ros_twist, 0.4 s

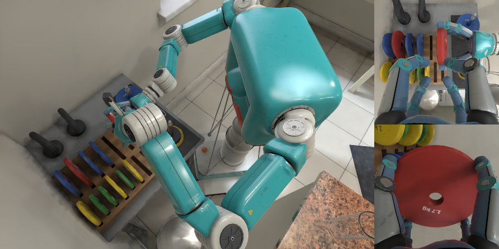R 550 109 971, 74 63 -25, 48 -22 85, 126, tips 0 -77 121, 75 0 122, 0 73 122, -75 0 121. L 517 184 1089, 38 -43 -82, -14 -90 41, 35, tips 0 24 124, 24 0 123, 0 -24 123, -24 0 123. Base. Camera 382 499 1670, -7 -47 -88, -99 11 2

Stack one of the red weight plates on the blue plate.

right_twist: {linear: {x: 0.005, y: -0.083, z: -0.013}, angular: {x: -0.35, y: 0.37, z: 0.04}}
right_gripper: {position: 0.122}
right_thumb: {thumb_x: 0.000, thumb_y: 0.000, thumb_z: 0.000}
right_index: {index_x: 0.000, index_y: 0.000, index_z: 0.000}
right_middle: {middle_x: 0.000, middle_y: 0.000, middle_z: 0.000}
right_ring: {ring_x: 0.000, ring_y: 0.000, ring_z: 0.000}
left_twist: {linear: {x: 0.000, y: 0.000, z: 0.000}, angular: {x: 0.00, y: 0.00, z: 0.00}}
left_gripper: {position: 0.035}
left_thumb: {thumb_x: 0.000, thumb_y: 0.000, thumb_z: 0.000}
left_index: {index_x: 0.000, index_y: 0.000, index_z: 0.000}
left_middle: {middle_x: 0.000, middle_y: 0.000, middle_z: 0.000}
left_ring: {ring_x: 0.000, ring_y: 0.000, ring_z: 0.000}
cmd_vel: {linear: {x: 0.000, y: 0.000}, angular: {z: 0.000}}
